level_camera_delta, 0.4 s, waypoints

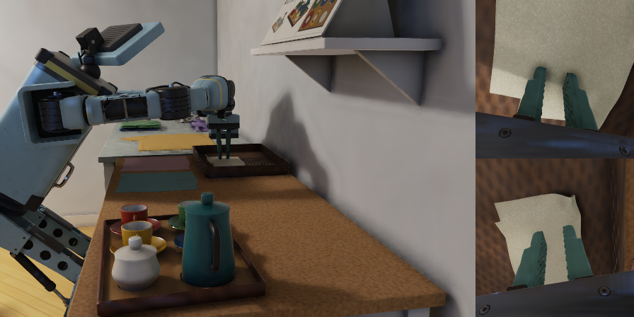R -52 296 1645, 0 100 0, -98 0 -19, 20. L -56 359 1821, 0 100 0, -97 0 -25, 20. Base. Camera 378, 0 20 98, 100 0 0

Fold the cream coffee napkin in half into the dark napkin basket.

R500500500 L498502501500499500500 B500500500
